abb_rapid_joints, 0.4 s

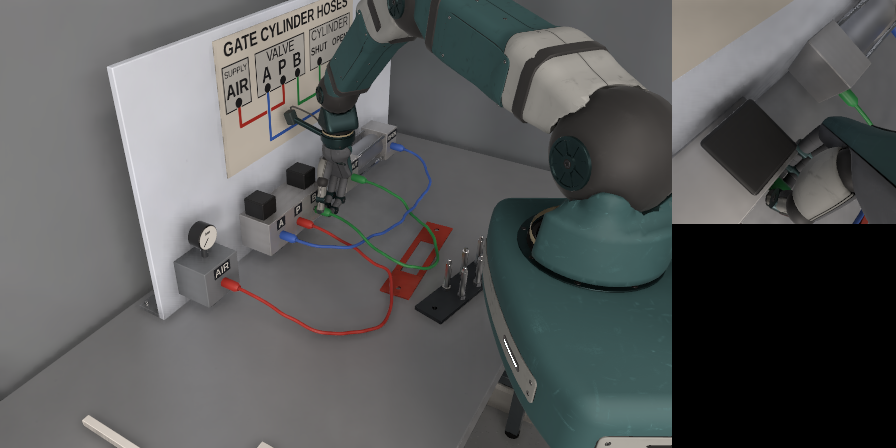R joints 66 74 61 45 54, 340 -537 64, 29 53 -80, -39 -69 -60, 10, tips 13 35 123, 19 61 125, 4 59 124. Torso joints 860. Base. Camera 306 497 713, 1 -83 -55, -100 -1 0
MoveAbsJ [65.8,73.7,61.3,45.2,53.5], vmax, fine, tool0;
g_MoveTo 9.7;
Set_thumb [13.0,35.3,123.1];
Set_index [18.9,60.7,124.9];
Set_middle [3.9,59.4,124.2];
Set_torso [859.7];
Set_base [0.0,0.0,0.0];

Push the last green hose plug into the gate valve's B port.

MoveAbsJ [65.0,75.0,58.5,46.4,54.3], vmax, fine, tool0;
g_MoveTo 0.0;
Set_thumb [17.4,59.1,113.3];
Set_index [19.7,39.1,115.4];
Set_middle [4.4,53.8,121.7];
